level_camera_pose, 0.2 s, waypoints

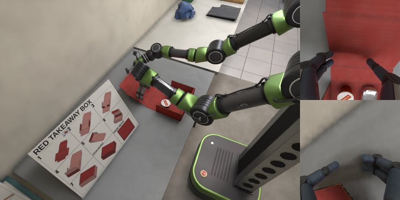R -131 822 937, -58 81 13, 65 36 67, 47, tips 0 -33 130, 12 32 131, -12 32 131. L -34 799 736, -10 99 3, 47 2 88, 80, tips 0 50 146, 12 -48 147, -12 -48 147. Base. Camera 847, 0 76 65, 100 0 0
R467705484442581513565536567047t500500500i500500500m500500500 L491700434490599503547502588080t500500500i500500500m500500500 B500500500

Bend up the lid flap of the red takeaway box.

R466707482442581513565536567047i500500499 L492702434490599503547502588080
